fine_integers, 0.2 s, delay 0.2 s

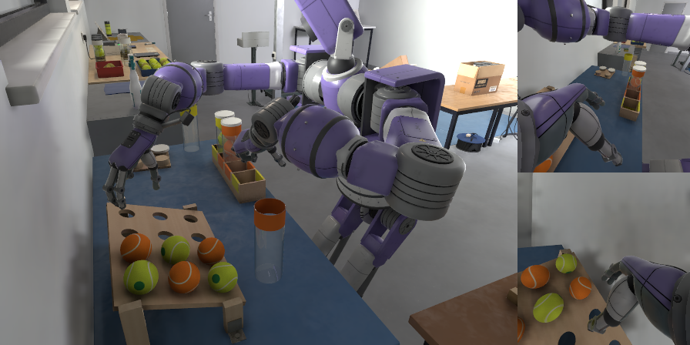R 621 60 261, 0 0 -100, 88 48 0, 78, tips 15 0 124, 24 93 125, 7 93 125, -10 40 66. L 313 38 282, -48 -30 -83, -58 82 3, 94, tips 15 7 124, 23 -101 126, 6 -101 125, -10 -40 66. Base. Camera 645 785 668, -35 -81 -46, -92 39 0
62086,5951,26125,-15964,-27030,-9,7785,1522,34,12408,2374,9306,12543,650,9332,12528,-1012,4005,6604,31320,3839,28155,7828,-24316,2004,9374,1528,749,12429,2332,-10126,12550,646,-10123,12515,-986,-4031,6552,0,0,0

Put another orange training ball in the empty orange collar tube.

62049,5932,26151,-15966,-27031,-17,7773,1535,8,12490,2379,9326,12541,670,9330,12531,-1012,4003,6679,31277,3821,28168,7829,-24321,2002,9342,1533,737,12433,2329,-10123,12552,645,-10141,12514,-990,-4066,6509,1597,3873,-6
